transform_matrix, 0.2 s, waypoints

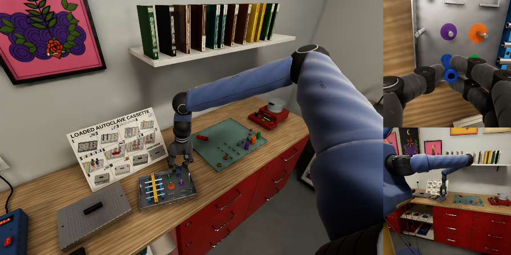R 703 -237 74, 2 8 -100, 15 99 9, 4, tips 0 -14 176, 15 13 178, -15 13 178. Base. Camera 137 -44 754, 73 -34 -59, -42 -91 0
matrix: -0.989 0.148 0.021 0.703 0.149 0.985 0.083 -0.237 -0.008 0.086 -0.996 0.074; gripper: 0.004; thumb: 0.000 -0.014 0.176; index: 0.015 0.013 0.178; middle: -0.015 0.013 0.178
base: 0.000 0.000 0.000

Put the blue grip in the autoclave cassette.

matrix: -0.989 0.148 0.021 0.703 0.149 0.985 0.083 -0.237 -0.008 0.085 -0.996 0.064; gripper: 0.000; thumb: 0.000 -0.008 0.174; index: 0.015 0.007 0.176; middle: -0.015 0.006 0.175
